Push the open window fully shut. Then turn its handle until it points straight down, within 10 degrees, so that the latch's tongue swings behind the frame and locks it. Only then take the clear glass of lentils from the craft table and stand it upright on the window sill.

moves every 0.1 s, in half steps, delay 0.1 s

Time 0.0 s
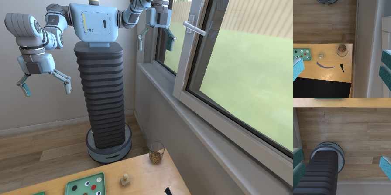C532 R407570361500600500405500467120e390531415 L509532396501600499595499533120e489485451

hold
L501500499500502497500
L506502497502502493492
L510506496503504486500
L514510492503508480486
L517512489505510476500e483530486
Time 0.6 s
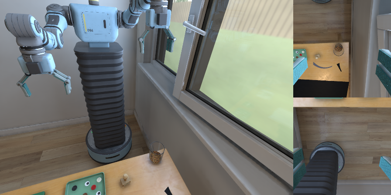C532 R407570361500600500405500467120e390531415 L511533395508600501595492530110e488487450

L519512488505510470491e478534485
L521510488505512468500
L521508488505512468491
L523502489506510466500e478524488
L521500491506510466491e479530490
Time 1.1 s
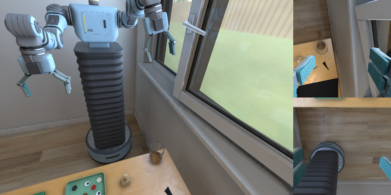C532 R407570361500600500405500467120e390531415 L516535392534594503592466519089e484494447

L523496489505510468500e480526491
L523496489505510468491e482528493
L523490492506508469500e482522493
L520488495508508468492e483524494
L520484498508506468500e485526495
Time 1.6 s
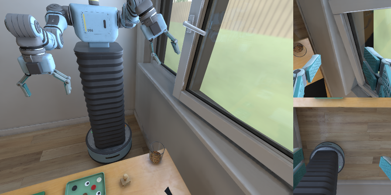C532 R407570361500600500405500467120e390531415 L522534390559580504580441510071e479500444

L520486498506506469493
L518480499506504469500
L518480502509504469500
L518478502509504469500
L518476505508502470500
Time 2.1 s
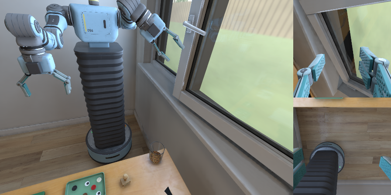C532 R407570361500600500405500467120e390531415 L527529390579561506561421501060e475507443

L515474507508500470500
L515472510509500469500
L515470513509498469500
L512470516510498471500
L511470517510496471500
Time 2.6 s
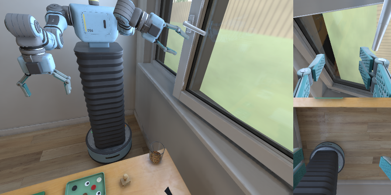C532 R407570361500600500405500467120e390531415 L531522392592538510539408495060e473514443

L510470519510494471500
L507468521513494471500
L504468524513492471500
L504468524510492473500
L504472521509492478500
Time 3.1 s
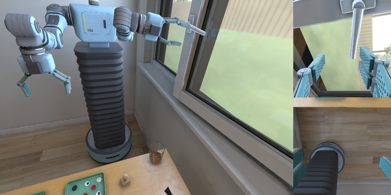C532 R407570361500600500405500467120e390531415 L533514397598513517515402486060e471522444

L501480518507494482500
L500484514506494486500
L500490508504496490500
hold
hold
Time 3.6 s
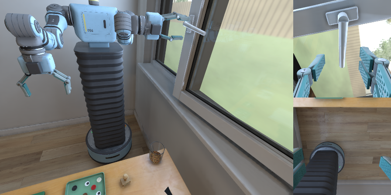C532 R407570361500600500405500467120e390531415 L533509400598500521504402481060e471526444

L500500500500498500497
L506498503
L513498504500498500494
L521500507501498501500
L525500509501496501496
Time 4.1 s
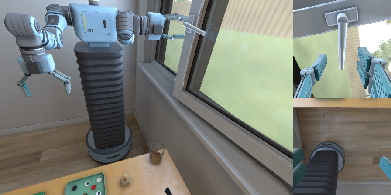C532 R407570361500600500405500467120e390531415 L535509401597499523504402481054e472525444

L528500509500496500500
L530500508500494500496
L528500506
L528500506500496500496
L527500508499496501500
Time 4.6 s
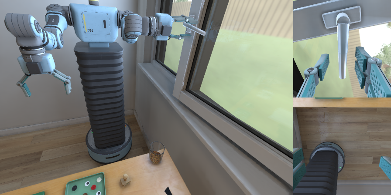C532 R407570361500600500405500467120e390531415 L543509403596499527505402480044e477522444

L527500508500496503500
L523500506501496501500
L515500505
hold
L503500500
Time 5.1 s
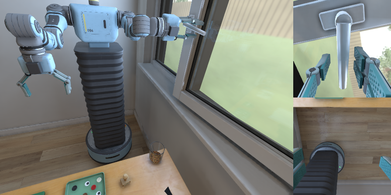C532 R407570361500600500405500467120e390531415 L549509405595500530506402480042e481516444

L500500500
L500500500500500500484
hold
hold
hold
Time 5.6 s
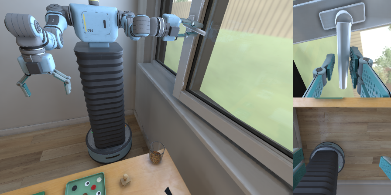C532 R407570361500600500405500467120e390531415 L549509405595500530506402480026e481516444

L499498501500500500488
hold
hold
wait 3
L500502503499500501494
L504502504
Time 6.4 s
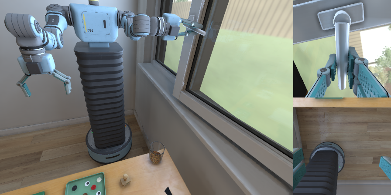C532 R407570361500600500405500467120e390531415 L549509405595500530506402480016e481516444

L508502509499498499500
L514502512
L520502515
L522502517
L527502519
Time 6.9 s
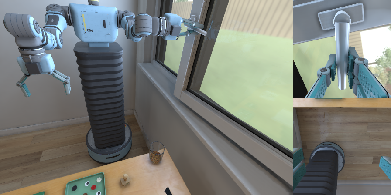C532 R407571361500600500405500467120e390531415 L550509406595500530506402480016e483519445

L524502519
L522502517
L521502516
L521502516
L521504516
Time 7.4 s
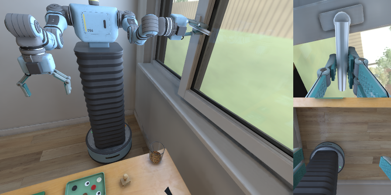C532 R407570361500600500405500467120e390531415 L557509410595500530506402480016e486525447

L522504515500496500500
L524504516
L525504515
L525504515
L521502513
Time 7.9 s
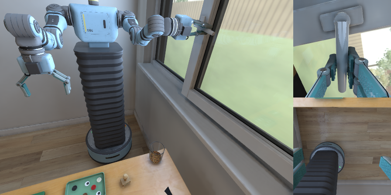C532 R407571361500600500405500467120e390531415 L563509413595500531506402480016e490526448

L515502510
L510502507
L507502507
hold
L501502504
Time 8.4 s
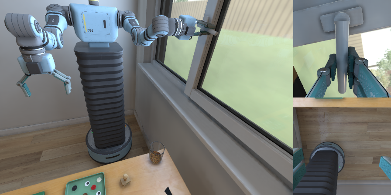C532 R407570361500600500405500467120e390531415 L566509415595500531506402480016e492527449

hold
hold
L501502504499498501490
L506502506
L507502507
L510502507
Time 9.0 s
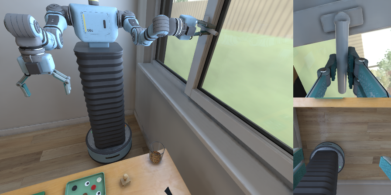C532 R407571361500600500405500467120e390531415 L567509415595500532507402480016e492527449

L508502506499498499500
L508502506
L508502506
L508502506
L507502507
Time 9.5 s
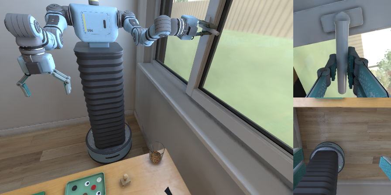C532 R407570361500600500405500467120e390531415 L569509416595500532506402480016e493527450

L508502506
L508502506
L510502507
L510502507
L510502507
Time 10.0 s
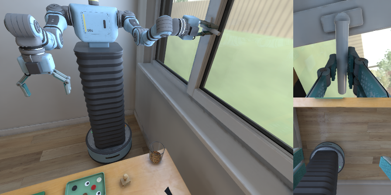C532 R407570361500600500405500467120e390531415 L571509417595500531506402480016e494527450

L508504506
L510504507
L513504507
L515504507
R506498503 L518504510
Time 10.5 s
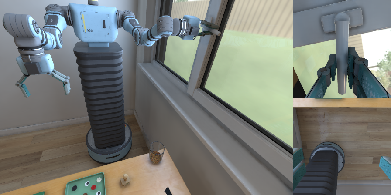C532 R407571361500600500405500467120e390531415 L571509417595500532506402480016e495527451

L521502510
hold
L522502512
L511504506
hold
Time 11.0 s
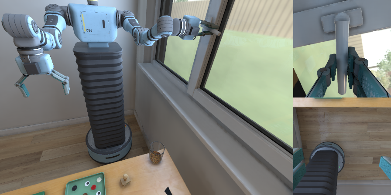C532 R406571361500600501405500467120e390531415 L571509417595500532506402480016e495527451

hold
L511504506499500501500
hold
hold
L510504507501500501500
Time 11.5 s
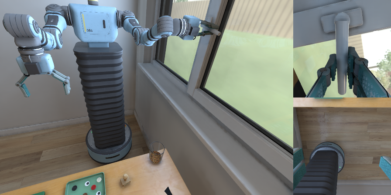C532 R407571361500600500405500467120e390531415 L571509417595500532506402480016e495527451

L511508509506500503500
L511512509511500506500
L511516512520498509500
L510522513528498512500
L511530514535498513500
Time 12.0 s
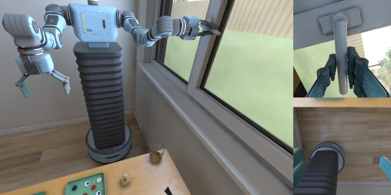C532 R406571361500600500405500467120e390531415 L571509417595499531508404474018e495528451

L510536516535498516491
L511532514527498513491
L512528516521498510491
R507496504 L514526517518496510500
L512526516517496512500
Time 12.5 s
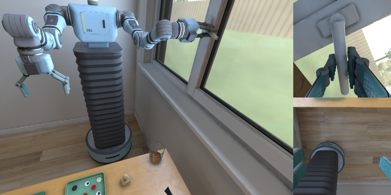C532 R406571361500600501405500467120e390531415 L571511417595498531512411456018e495532452

L514526517517496512500
L514530520524496513500
L514534523531496515500
L511536526538496516500
L511536528539496518500
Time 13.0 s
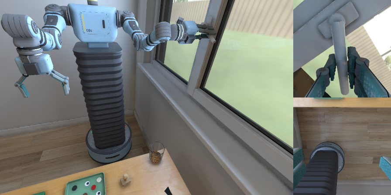C532 R406571360500600501405501467120e390531415 L570513419595499530517420442018e495535453

L512534530539494518500
L511534531539494518500
L509532533539494518500
L508530534539494518500
L509528536538494516500
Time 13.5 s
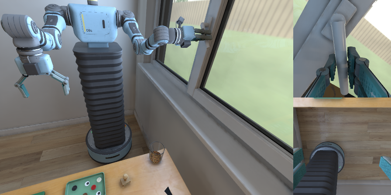C532 R406571360500600501405501467120e390531415 L569517421595500530524440423018e494541455

L509526536539494515500
L508526537541494516500
L508524540541494516500
L508522540539494515500
L506520541539494515500
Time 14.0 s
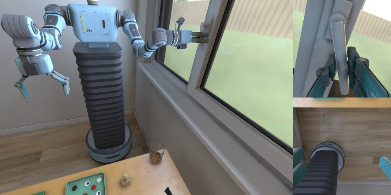C532 R406571360500600501405500467120e390531415 L568520425595500530529471409018e494547458

L506518541536494515500
L505516540534494515500
L508514537528494512500
L508514534522494509500
L509512533517494506500
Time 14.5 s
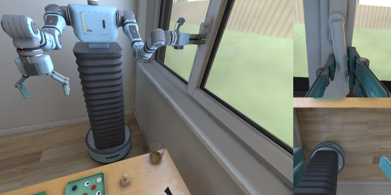C532 R406571360500600501405500467120e390531415 L567521428595501530530495405019e493551461

hold
L511512528
L509512530508496506500
hold
L511512528507496504500
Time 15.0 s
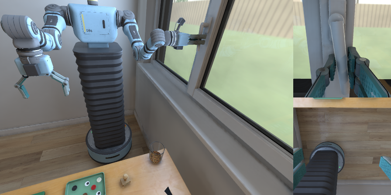C532 R406571360500600501405500467120e390531415 L567521429595501531531498405019e493551461

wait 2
L509510530511496506500
L511510531514496506500
L511508531514496506500
L508508531513496507500
L508506531513496507500
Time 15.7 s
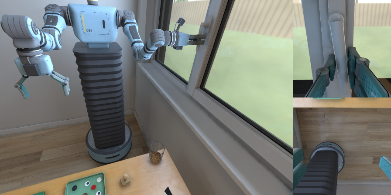C532 R406571360500600501405500467120e390531415 L567521429595501531531501405019e493552462

L509506533514496506500
L509504533513496504500
L505498517497500500500
hold
hold
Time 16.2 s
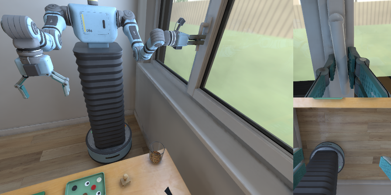C532 R407571360500600501405500467120e390531415 L566521430595501531531503405019e493552462

hold
R501496507 L505498517
hold
L503498511500500500500
hold
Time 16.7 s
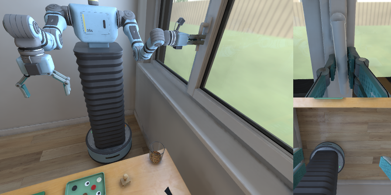C532 R407571360500600501405500467120e390531415 L567521430595502530530501405018e493552462

hold
R499498504
L501498510504498501533
hold
hold
